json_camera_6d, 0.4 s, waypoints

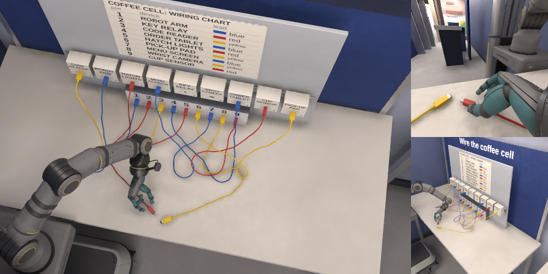R -200 233 1762, 46 74 50, -74 63 -25, 15, tips 12 20 105, 13 59 105, 5 36 62. Base. Camera 1755, 0 -37 -93
{"arm": {"position": [-0.200, 0.233, 1.762], "rotation": [0.497, 0.249, -0.831, -0.735, 0.630, -0.250], "gripper": 0.015, "thumb": [0.012, 0.020, 0.105], "index": [0.013, 0.059, 0.105], "middle": [0.005, 0.036, 0.062]}, "base": [0.000, 0.000, 0.000]}

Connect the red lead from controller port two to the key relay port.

{"arm": {"position": [-0.194, 0.246, 1.778], "rotation": [0.494, 0.249, -0.833, -0.737, 0.629, -0.249], "gripper": 0.015, "thumb": [0.012, 0.020, 0.105], "index": [0.013, 0.059, 0.105], "middle": [0.005, 0.037, 0.062]}, "base": [0.000, 0.000, 0.000]}
